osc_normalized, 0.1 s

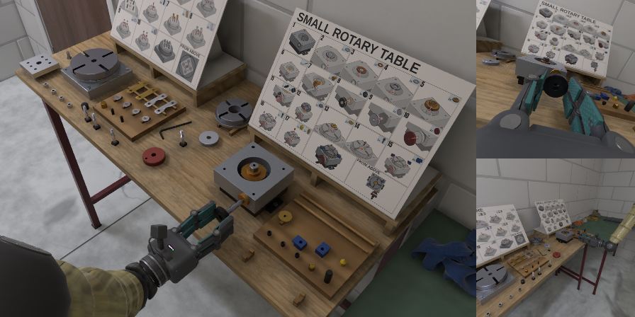R 560 -566 921, 100 -8 0, -8 -100 0, 41. Base. Camera 181 -946 1650, 53 45 -71, 65 -76 0

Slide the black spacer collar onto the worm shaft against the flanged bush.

[0.006, -0.001, -0.003, 0.000, 0.000, 0.000, 0.47, 0.000, 0.000, 0.000]
